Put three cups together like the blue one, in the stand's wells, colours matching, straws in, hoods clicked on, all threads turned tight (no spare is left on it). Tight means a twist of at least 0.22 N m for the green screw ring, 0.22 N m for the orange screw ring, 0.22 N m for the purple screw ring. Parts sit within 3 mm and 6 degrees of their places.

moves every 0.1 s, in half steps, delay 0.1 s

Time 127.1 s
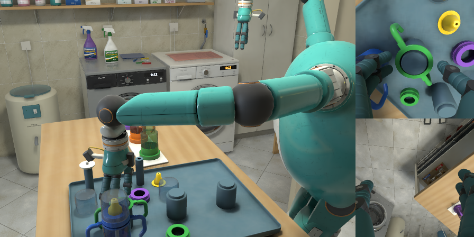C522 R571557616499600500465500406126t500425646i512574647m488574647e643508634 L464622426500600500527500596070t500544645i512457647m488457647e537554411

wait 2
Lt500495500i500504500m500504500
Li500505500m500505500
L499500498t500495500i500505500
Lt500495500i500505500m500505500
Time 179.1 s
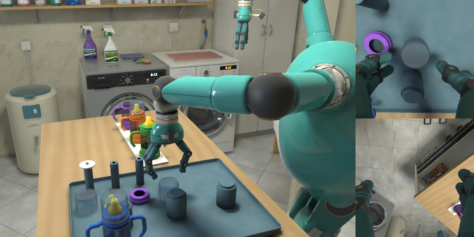C522 R571557616499600500465500406126t500425646i512574647m488574647e643508634 L493619458500600500596500528067t500543646i512459646m488459646e545548405

L502536499
L500538500
L500532500
L500524500
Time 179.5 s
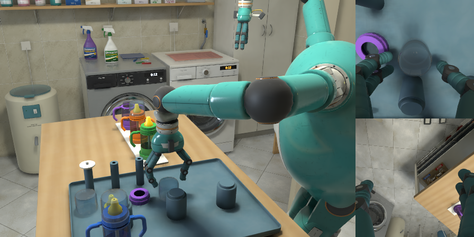C522 R571557616499600500465500406126t500425646i512574647m488574647e643508634 L493627458500600500596500528067t500543646i512459646m488459646e544550405

L500516500
L502508499
hold
L500500500
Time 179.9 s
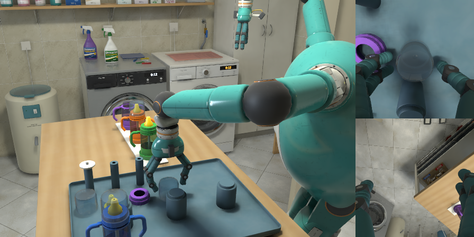C522 R571557616499600500465500406126t500425646i512574647m488574647e643508634 L493630458500600500596500528067t500543646i512459646m488459646e544552405

hold
Lt500492500i500508500m500505500
Lt500489500i500510500
L499500498t500495500i500505500m500505500
Li500500501m500505500
Lm500505500
